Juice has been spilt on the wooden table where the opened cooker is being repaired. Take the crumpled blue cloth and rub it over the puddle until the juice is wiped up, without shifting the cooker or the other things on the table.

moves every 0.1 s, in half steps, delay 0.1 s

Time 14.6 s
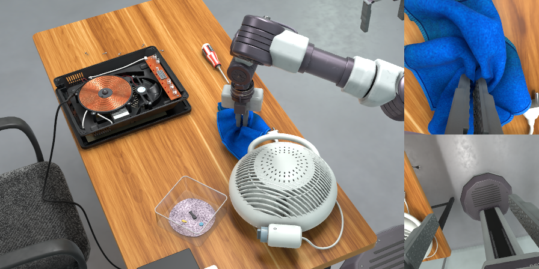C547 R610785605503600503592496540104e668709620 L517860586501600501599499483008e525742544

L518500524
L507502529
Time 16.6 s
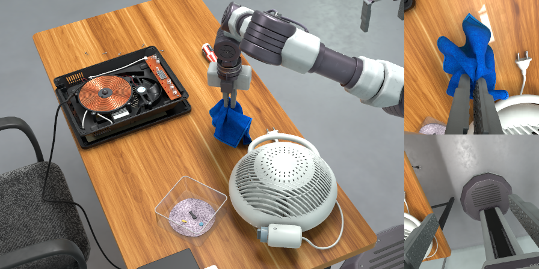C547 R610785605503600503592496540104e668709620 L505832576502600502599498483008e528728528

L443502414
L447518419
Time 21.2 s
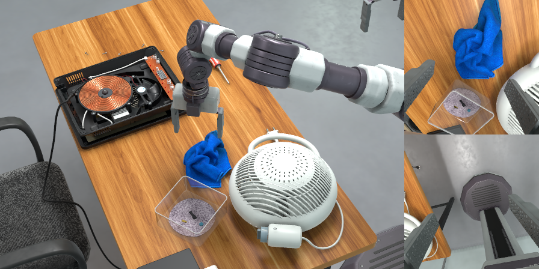C547 R610785605503600503592496540104e669709620 L485824550502600501599499484104e528728510

hold
hold
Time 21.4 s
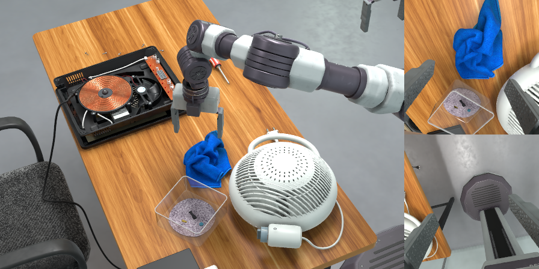C547 R610785605503600503592496540104e669709620 L485824550502600501599499484104e528728510

hold
hold
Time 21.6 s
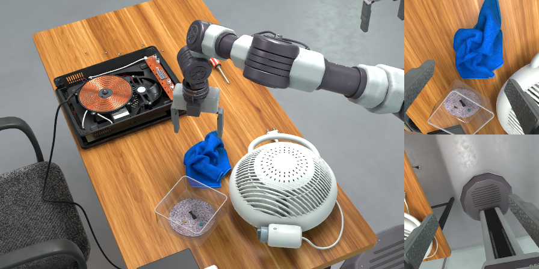C547 R610785605503600503592496540104e669709620 L485824550502600501599499484104e528728510

done
